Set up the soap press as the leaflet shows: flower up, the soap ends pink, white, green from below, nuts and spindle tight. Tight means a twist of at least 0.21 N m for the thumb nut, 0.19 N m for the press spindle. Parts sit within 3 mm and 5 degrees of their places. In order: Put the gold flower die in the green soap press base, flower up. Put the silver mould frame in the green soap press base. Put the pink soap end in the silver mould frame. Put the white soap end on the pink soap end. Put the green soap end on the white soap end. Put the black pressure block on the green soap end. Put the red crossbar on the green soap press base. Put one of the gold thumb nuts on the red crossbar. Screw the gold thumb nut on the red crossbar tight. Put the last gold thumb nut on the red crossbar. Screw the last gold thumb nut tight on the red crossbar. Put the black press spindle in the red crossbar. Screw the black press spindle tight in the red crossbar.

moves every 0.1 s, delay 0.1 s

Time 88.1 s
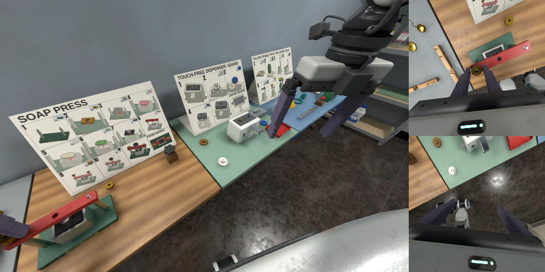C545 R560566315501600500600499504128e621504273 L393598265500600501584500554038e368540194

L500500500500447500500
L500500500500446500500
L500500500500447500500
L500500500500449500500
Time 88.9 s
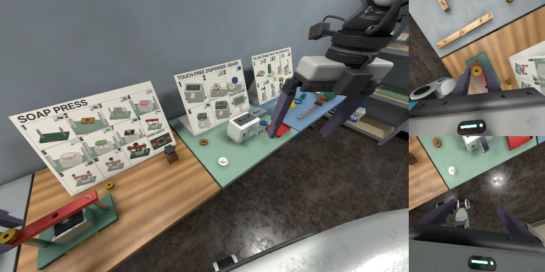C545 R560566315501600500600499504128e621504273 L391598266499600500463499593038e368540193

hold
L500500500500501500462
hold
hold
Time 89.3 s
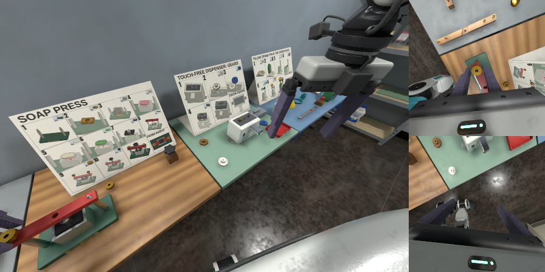C545 R560566315501600500600499504128e621504273 L391598266499600500462499592038e368540193

hold
hold
hold
L500500500500503500500
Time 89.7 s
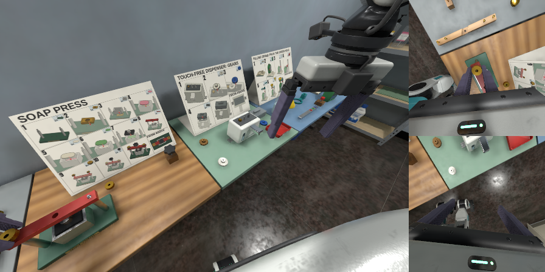C545 R560566315501600500600499504128e621504273 L391598266499600500462499592029e368540193

L500500500500522500500
L500500500500543500500
L500500500500552500500
L500500500500553500500
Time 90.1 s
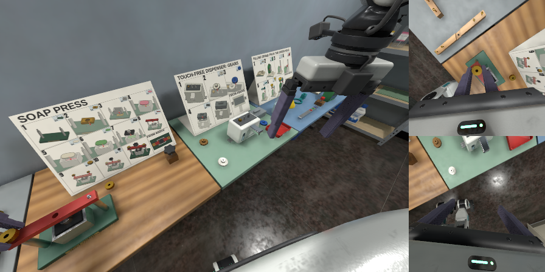C545 R560566315501600500600499504128e621504273 L391599266499600501505499600029e368540193

L500500501500553500500
L501500501500553500500
L501499501500553500500e500497501
L501499501500554500500
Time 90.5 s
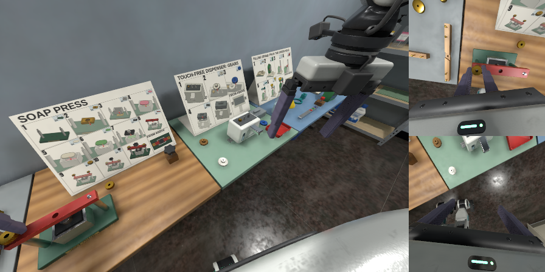C545 R560566315501600500600499504128e621504273 L393599266500600501576499565029e368540193

L501499501500554500500
L501499501500553500500
L501499502500553500500
L501499502500554500500
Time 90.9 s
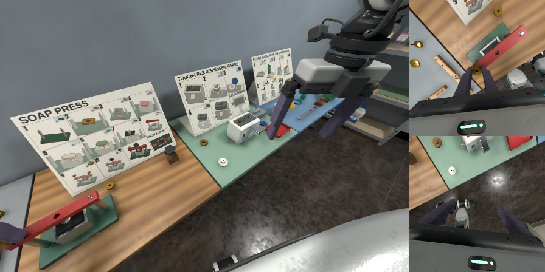C545 R560566315501600500600499504128e621504273 L393600264501600500599499490029e368541194

L501499502501554500500
L501500502501553500500
L502500502501553500500
L502500501501554499500
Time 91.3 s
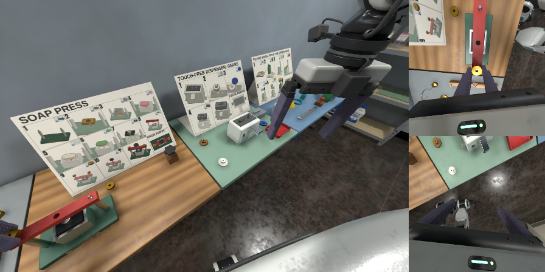C545 R560566315501600500600499504128e621504273 L392600263500600500561499421029e368541194

L502500501500554499500
L502499501500553500500
L502500501500553499500
Re499500500 L503500501500554499500e500496499
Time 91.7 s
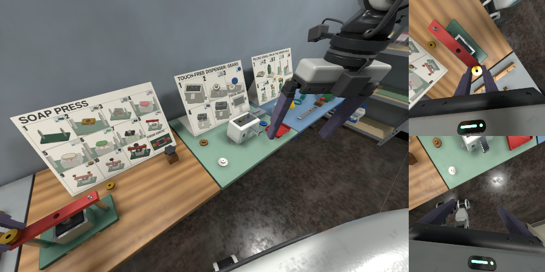C545 R560566315501600500600499504128e621504273 L390600263500600499484499401029e368542194

L502500501500554499500
L502500501500553499500
L502500500500553499500
L502499500500552500500
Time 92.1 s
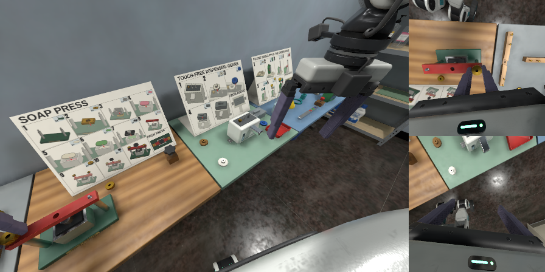C545 R560566315501600500600499504128e621504273 L389599264500600499417499444029e368540194

L502499500500542500500
L502499499500530499514
L501499499500516499509
L501499499500505500500
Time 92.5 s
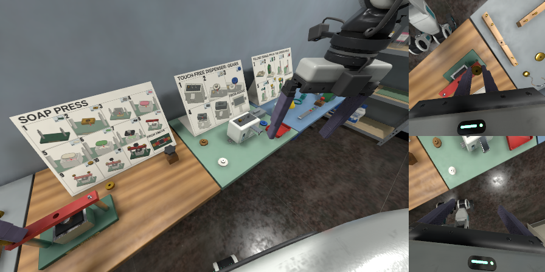C545 R560566315501600500600499504128e621504273 L389599265500600499400500497031e368541194

L500500500
hold
hold
hold
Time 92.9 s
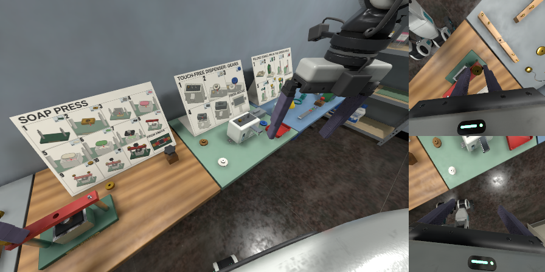C545 R560566315501600500600499504128e621504273 L389599265500600499400500499038e368541194

hold
L500500500500477500500
L500500500500455500500
L500500500500447500500
L500500500500447500500
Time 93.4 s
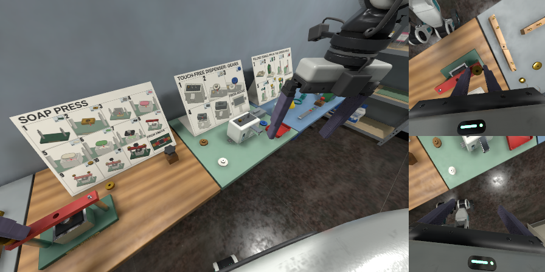C545 R560566315501600500600499504128e621504273 L389599264500600499410500456038e368541194

L500500500500447500500
L500500500500447500500
L500500500500446500500
L500500499500446500500
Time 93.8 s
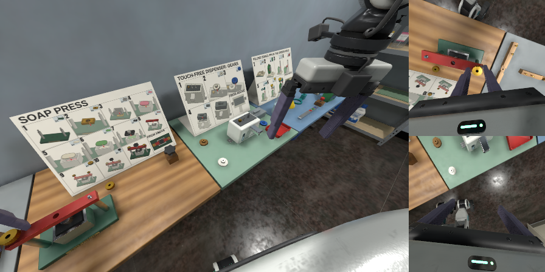C545 R560566315501600500600499504128e621504273 L390599263500600500470500405038e368541194

L500500499500447500500
L500500500500447500500
L500500501500447500500
L501500500500447500500
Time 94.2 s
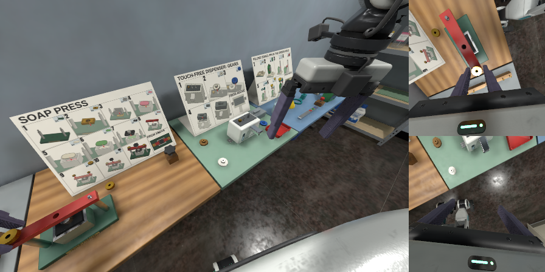C545 R560566315501600500600499504128e621504273 L392599263501600500549500413038e368541194

Re499500500 L501500500500447500500e500496500
L500500500500447500500
L499499500500447500500
L500500499500447499500
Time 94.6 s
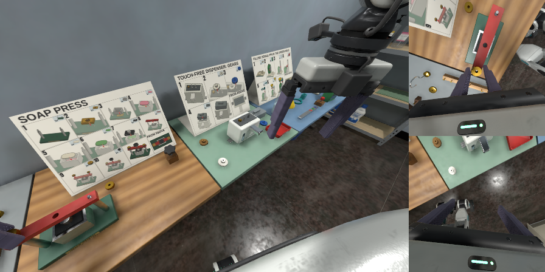C545 R560566315501600500600499504128e621504273 L393599264500600501597500476038e368540194

L500500500500446500500
L500500500500446500500
L500500500500447500500
L500500500500447500500
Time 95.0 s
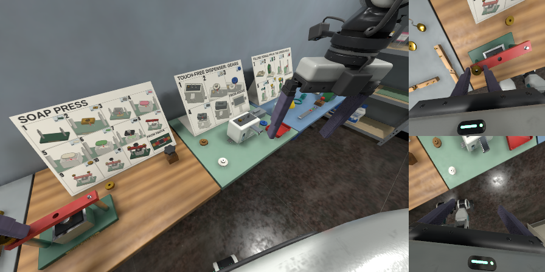C545 R560566315501600500600499504128e621504273 L393599265500600501584500555038e368540193

L500500501500447500500
L500501500500447499500
L500500500500447499500
L500500500500449500500
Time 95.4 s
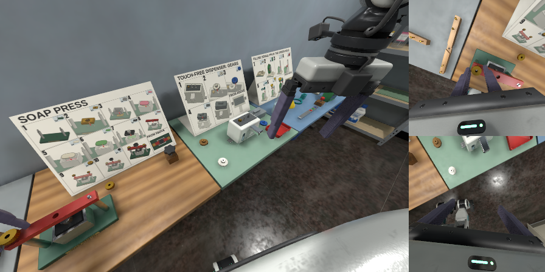C545 R560566315501600500600499504128e621504273 L391599266500600500518500598038e368541193

L500500500500458500500
L500500500500470500500
L500500500500484500500
hold
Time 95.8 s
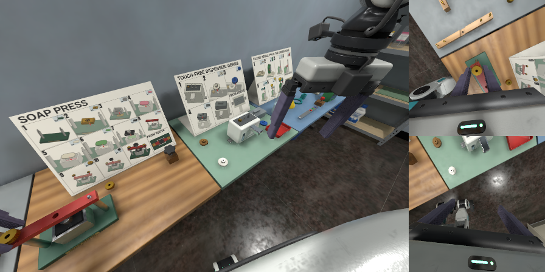C545 R560566315501600500600499504128e621504273 L391599266499600500463500593038e368541194

hold
L500500500500500500462
hold
hold
hold
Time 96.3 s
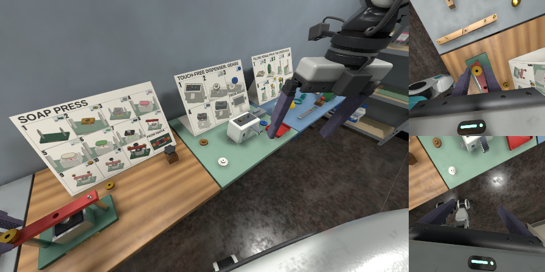C545 R560566315501600500600499504128e621504273 L390599266499600500461500592035e368541194

hold
hold
L500500500500504500500
L500500500500523500500
